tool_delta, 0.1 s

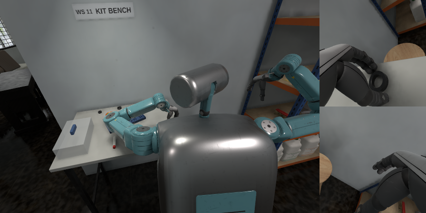R 528 393 722, 0 100 0, -6 0 100, 96, tips 15 -12 123, 21 106 124, 4 106 125. L 61 600 771, 0 100 0, -66 0 -75, 55, tips 15 -12 124, 24 -82 126, 7 -82 125. Base. Camera 616, -2 53 85, 100 4 0

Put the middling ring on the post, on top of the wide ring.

L500500500500500500490t500495500i500505500m500505500 B500500500
